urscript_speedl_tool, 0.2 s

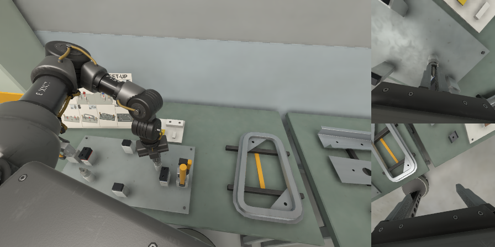R 533 318 23, 0 100 0, 93 0 -38, 110. L -123 604 319, 0 100 0, 97 0 24, 11. Base. Head 22 50. Camera 720, 0 77 64, 100 0 0

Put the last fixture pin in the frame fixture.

speedl(in_tool([0.000, 0.000, 0.000, 0.00, 0.00, 0.00]), a=5) # right
rq_move(0) # right
speedl(in_tool([0.000, 0.001, 0.005, 0.00, 0.00, 0.00]), a=5) # left
rq_move(255) # left
set_base([0.000, 0.000, 0.00])
set_head([0.00, 0.00])
